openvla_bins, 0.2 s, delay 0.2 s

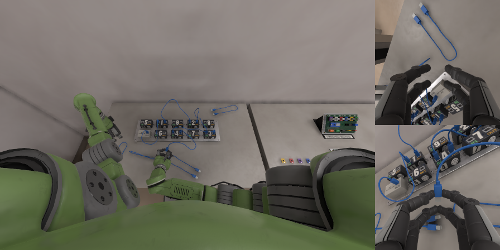R -142 175 787, -3 -32 95, 89 43 17, 8, tips 18 -10 146, 18 14 146, -18 4 145, -18 -5 145. L -430 68 763, 20 68 71, -56 -52 65, 27, tips 19 21 146, 18 -22 146, -18 -21 146, -18 21 146. Base. Head 0 60. Camera 839, 0 -49 -87

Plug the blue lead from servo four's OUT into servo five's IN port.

115 123 129 146 114 105 0 128 128 128 128 128 128 128 128 128 128 128 128 161 129 130 128 128 128 54 128 128 128 128 128 128 128 128 128 128 128 128 128 128 128 128 128
